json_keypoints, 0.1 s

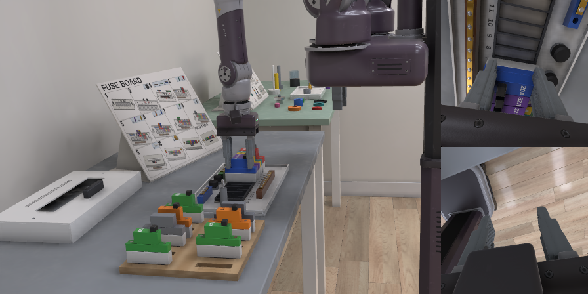R 186 -425 132, 0 0 -100, 0 -100 0, 58. L 330 74 67, 0 0 -100, 99 15 0, 44. Base. Camera -186 1347 427, 40 -89 -22, -92 -39 -6
{"right": {"points": [185.5, -426.1, 251.6, 185.6, -386.7, 131.8, 185.4, -464.3, 131.4]}, "left": {"points": [329.9, 73.5, 187.3, 362.0, 78.5, 67.3, 298.3, 69.0, 67.2]}, "base": [0.0, 0.0, 0.000]}

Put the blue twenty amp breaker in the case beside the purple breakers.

{"right": {"points": [185.8, -425.9, 251.5, 186.0, -386.6, 131.7, 185.8, -464.2, 131.4]}, "left": {"points": [331.4, 74.1, 187.6, 370.6, 79.8, 67.6, 292.1, 68.0, 67.6]}, "base": [-0.1, 0.1, 0.000]}
